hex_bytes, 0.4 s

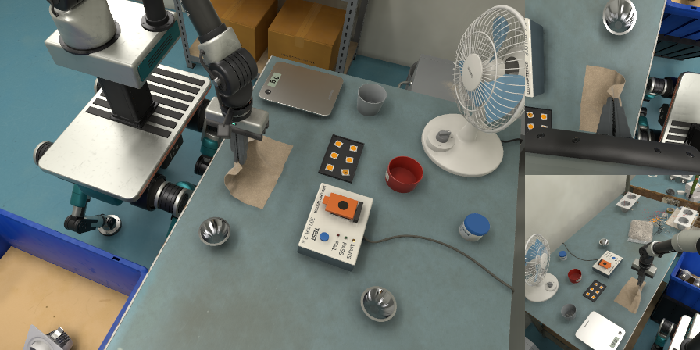R -58 805 596, 0 100 1, -93 0 36, 2. Camera 890, -1 83 56, 100 1 0

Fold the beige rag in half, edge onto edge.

7ED6A385267280B808FFF
